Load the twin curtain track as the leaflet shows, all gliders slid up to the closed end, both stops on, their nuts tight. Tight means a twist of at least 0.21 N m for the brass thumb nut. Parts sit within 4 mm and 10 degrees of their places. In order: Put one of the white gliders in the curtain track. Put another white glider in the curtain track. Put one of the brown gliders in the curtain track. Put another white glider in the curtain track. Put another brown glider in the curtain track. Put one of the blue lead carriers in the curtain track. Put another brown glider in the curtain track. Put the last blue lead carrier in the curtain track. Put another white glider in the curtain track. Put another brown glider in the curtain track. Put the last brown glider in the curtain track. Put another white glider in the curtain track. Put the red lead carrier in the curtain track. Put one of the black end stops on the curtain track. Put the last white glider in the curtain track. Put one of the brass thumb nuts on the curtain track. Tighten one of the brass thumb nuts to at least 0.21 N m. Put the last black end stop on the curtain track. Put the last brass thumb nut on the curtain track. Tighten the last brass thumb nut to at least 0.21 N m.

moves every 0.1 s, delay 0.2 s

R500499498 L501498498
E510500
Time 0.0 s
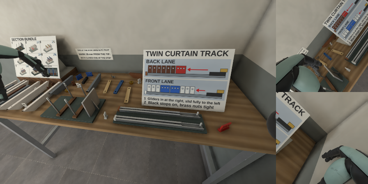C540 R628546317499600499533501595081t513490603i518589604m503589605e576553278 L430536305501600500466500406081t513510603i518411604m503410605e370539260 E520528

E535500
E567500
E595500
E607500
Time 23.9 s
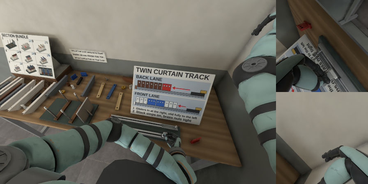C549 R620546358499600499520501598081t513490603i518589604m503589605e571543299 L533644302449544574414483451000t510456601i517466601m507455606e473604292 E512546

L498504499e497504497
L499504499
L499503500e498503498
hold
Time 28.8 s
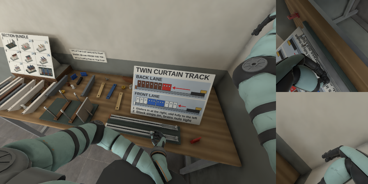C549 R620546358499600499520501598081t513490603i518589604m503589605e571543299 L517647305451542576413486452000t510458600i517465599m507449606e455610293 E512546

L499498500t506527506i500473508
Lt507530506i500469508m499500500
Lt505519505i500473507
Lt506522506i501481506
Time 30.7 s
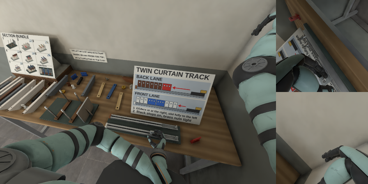C549 R620545358499600500520501598081t513490603i518589604m503589605e571543300 L517647304451542577413486452024t513481605i517452602m503437605e455611292 E512546

Li501474503m500502500
L501499503i501473503m500502500
L501499501i501472502
L501497499i501471502
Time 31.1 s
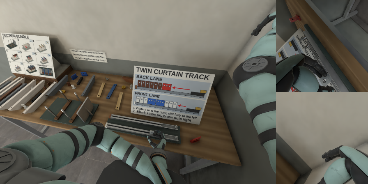C548 R620546359499600500520501598081t513490603i518589604m503589605e571543300 L517647304452542577413486453027t513482605i517447603m503438605e455612292 E512546

L502494497i501471501m500501500
L501487495i500501500
L499478494i499516501
L498477496i499519500e499500500
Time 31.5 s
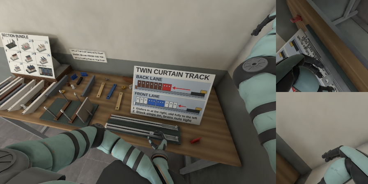C549 R620546358499600499520501598081t513490603i518589604m503589605e571543298 L518644301451543576413486452040t513482605i518420605m503439605e454613289 E512546

L498482498
L499490499
hold
L500498500
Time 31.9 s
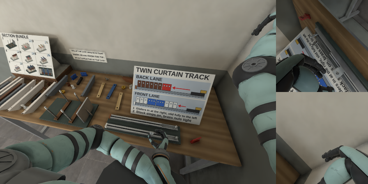C549 R620546358499600499520501598081t513490603i518589604m503589605e571543299 L518637301451543576413486452031t513482605i517439605m503439605e454613289 E512546

hold
hold
hold
hold
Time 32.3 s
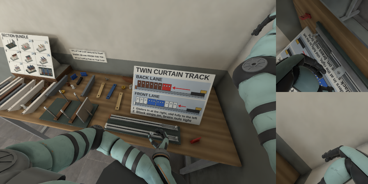C549 R620546358499600499520501598081t513490603i518589604m503589605e571543299 L518637301451542576413486452030t513482605i517439605m503439605e454613289 E512546

L499499498
hold
hold
L496497501499498497500
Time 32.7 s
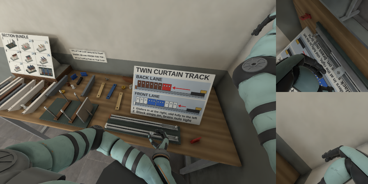C549 R620546358499600499520501598081t513490603i518589604m503589605e571543299 L518637301451542576413486452030t513482605i517439605m503439605e454614289 E512546

L492495503498496493500
L488492505497495489500
L485491507496493486500
L483490509496492484500
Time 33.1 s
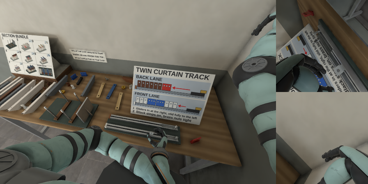C549 R620546358499600499520501598081t513490603i518589604m503589605e571543299 L515635302452549573415493448030t513482605i517439605m503439605e450614289 E512546

L483490509497492484500e480498504
L484491508496492485500
L485491508496492485500
L484490508497492485500
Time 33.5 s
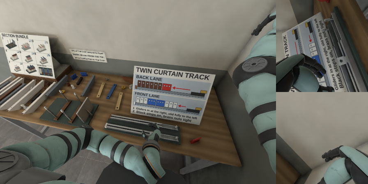C549 R620546358499600499520501598081t513490603i518589604m503589605e571543299 L509632306458565563422509438030t513482605i517439605m503439605e441614290 E512546

L483491508496492485500
L482491508496492485500e478495501
L483490509496492485500t500497500i500502500m500502500
L483490509496492485500t500498499i500501500m500501500
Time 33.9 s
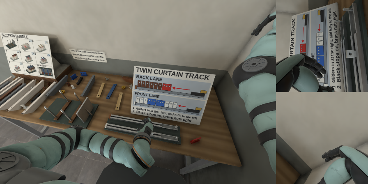C549 R620546358499600499520501598081t513490603i518589604m503589605e571543299 L502629309468578554434522428030t513482605i517439605m503439605e431613289 E512546

L483491508496491485500t500493499i500504500m500502500
L484491508497491485500t500498500m500503500e478494499
L484492508497492485500t500497500i500502500m500501500
L483492508496492485500t500501500i500501500m500501500
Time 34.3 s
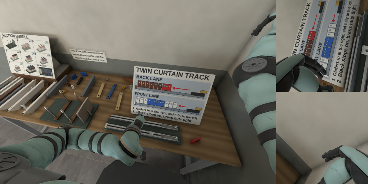C549 R620546358499600499520501598081t513490603i518589604m503589605e571543299 L496627313479587545448529420024t513478604i517441605m503441605e424612288 E512546

L483491507496492485500t500498500i500502500
L483491507496492485500t500494499i500504499m500502500
L483492508496492485500t500499500i500501500m500501500e475488497
L485492509496492484500t500502500i500499500e476492491
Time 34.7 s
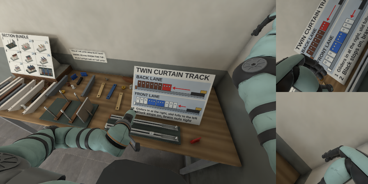C549 R620546358499600499520501598081t513490603i518589604m503589605e571543299 L490623316495592538465534413021t513477604i517444605m503442605e414609287 E512546

L485493512496492484500e487517459
L482495519496492485500e489518457
L481498524497492486500
L483500528497492485500
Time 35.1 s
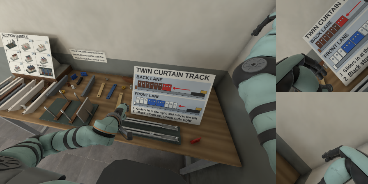C549 R620546358499600499520501598081t513490603i518589604m503589605e571543299 L483620323515594531487533406021t513477604i517444605m503443605e403611274 E512546

L484500531497492484500
L484501532497492485500
L485501530496492485500
L484501529496491485500e491492500
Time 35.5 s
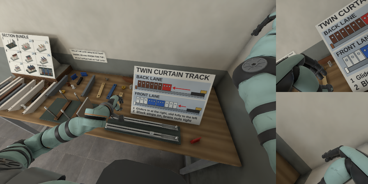C549 R620546358499600499520501598081t513490603i518589604m503589605e571543299 L476621336533590528505528404021t513478604i517444605m503443605e396606273 E512546

L484501529497491484500
L484501530497492484500
L484501530496492485500
L484501530496492485500
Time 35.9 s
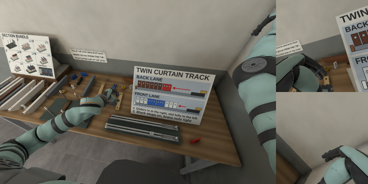C549 R620546358499600499520501598081t513490603i518589604m503589605e571544299 L470622350550582528523518404021t513478604i517444605m503443605e393603273 E512546

L486502530496492485500
L488502530497492485500
L491504531497492487500
L501509534498495492500e516502520
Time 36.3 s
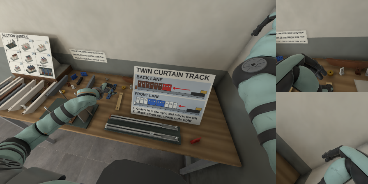C549 R620546358499600499520501598081t513490603i518589604m503589605e571543299 L465622362563572529536506407021t513478604i517444605m503443605e393602274 E512546

L510513535
L509509522
L504502506
hold
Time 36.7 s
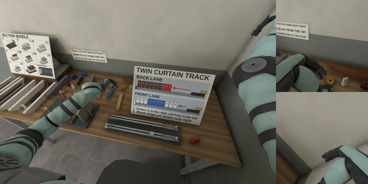C549 R620546358499600499520501598081t513490603i518589604m503589605e571544299 L466627377569566531541500409022t513478604i517444605m503443605e399603281 E512546

hold
hold
hold
L502499500
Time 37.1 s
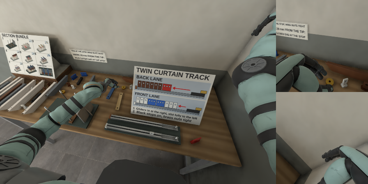C549 R620546358499600499520501598081t513490603i518589604m503589605e571544299 L466627378568566531541500409021t513478604i517444605m503443605e401603283 E512546

hold
hold
hold
L508506517
